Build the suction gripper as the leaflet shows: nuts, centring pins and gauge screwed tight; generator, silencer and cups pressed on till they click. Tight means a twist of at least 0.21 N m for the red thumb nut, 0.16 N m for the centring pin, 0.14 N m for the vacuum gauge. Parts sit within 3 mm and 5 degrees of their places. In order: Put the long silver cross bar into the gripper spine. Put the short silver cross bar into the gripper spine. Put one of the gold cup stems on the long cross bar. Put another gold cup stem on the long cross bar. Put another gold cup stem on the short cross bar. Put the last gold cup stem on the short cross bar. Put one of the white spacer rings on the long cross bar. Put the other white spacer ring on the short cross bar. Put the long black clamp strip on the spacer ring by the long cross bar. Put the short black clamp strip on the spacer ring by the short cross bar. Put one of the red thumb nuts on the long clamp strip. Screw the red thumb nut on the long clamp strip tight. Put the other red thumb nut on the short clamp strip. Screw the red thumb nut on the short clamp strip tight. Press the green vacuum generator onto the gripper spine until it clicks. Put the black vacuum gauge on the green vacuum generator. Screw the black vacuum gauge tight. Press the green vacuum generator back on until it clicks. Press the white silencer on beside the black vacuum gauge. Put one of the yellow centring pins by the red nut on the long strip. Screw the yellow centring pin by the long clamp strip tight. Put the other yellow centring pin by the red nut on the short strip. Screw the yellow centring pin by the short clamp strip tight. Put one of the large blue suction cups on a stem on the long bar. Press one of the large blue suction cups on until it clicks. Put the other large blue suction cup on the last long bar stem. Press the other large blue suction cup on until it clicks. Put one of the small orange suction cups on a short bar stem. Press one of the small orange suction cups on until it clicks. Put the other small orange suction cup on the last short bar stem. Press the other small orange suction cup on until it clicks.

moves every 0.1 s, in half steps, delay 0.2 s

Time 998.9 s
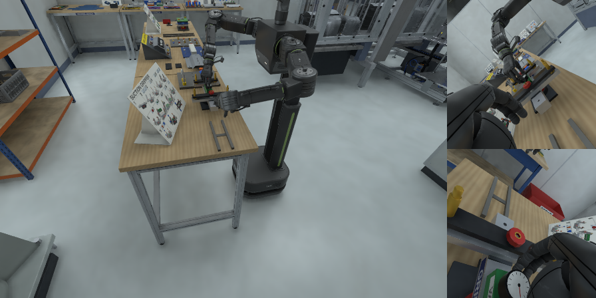C542 R481645554500600499482499402028t512518604i520559605m505559605r491536547l481535542e489574647 L503630461492594533522534409052t513493605i520429606m506428605r491466555l482467550e579585442

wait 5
R500514503
Rt504534486m499484494
hold
hold
hold
hold
Rt505538483i498481493m500482492
R500516503t505539482i498480493m500481492
R499518504
hold
R501520506
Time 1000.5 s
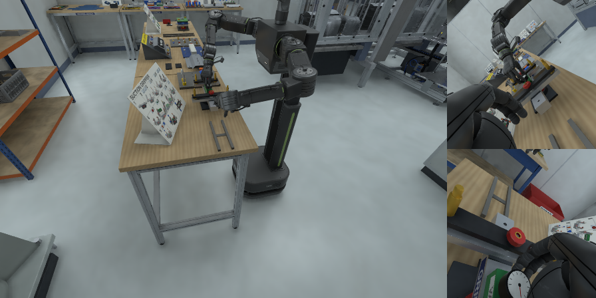C542 R481645554500600499482499402027t513518604i522558605m506559604r491536547l481535542e489574647 L503630461492594533522534409052t513493605i520429606m506428605r491466555l482467550e579585442

hold
hold
hold
R501520506
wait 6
R501522506
hold
hold
R501518506t504538483i496482494
R501516506t504536485i496483494m499483493
R501512506t503534487i496484495m499484494
R501510506t503532487i497484495m499485494
R501508506t503531488i497485495
R501506506t503531489i498485496m500485495
R499502504t503530489m500486495
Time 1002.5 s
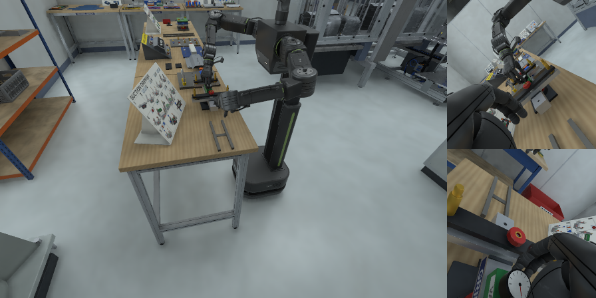C542 R481645554500600499482499402027t513518604i520559605m505559604r491536547l481535542e489574647 L503630461492594533522534409052t513493605i520429606m506428605r491466555l482467550e579586442

R499500504
R499498504t503529490
R502498504
R502498504
hold
hold
